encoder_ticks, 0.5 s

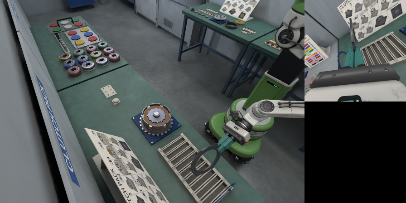R joints -76 81 107 119 -8 -46 121, 877 131 1088, 91 0 -42, -15 -93 -33, 6. Torso joints 577. Base. Camera 1280 207 1721, -38 -54 -75, -82 58 1
1179,2974,3268,3406,1953,1526,3425,6,577,0,0,2048

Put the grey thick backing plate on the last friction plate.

1348,2914,3298,3491,2114,1271,3554,0,577,0,0,2048
